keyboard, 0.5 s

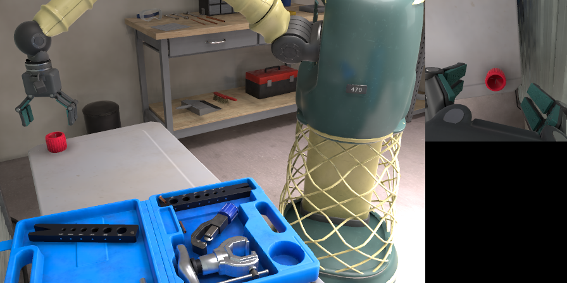R -458 428 1007, 0 100 0, -100 0 -2, 112. Camera 518, -1 44 90, 100 2 0

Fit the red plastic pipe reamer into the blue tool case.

> a3 f33 w13 i1 x40
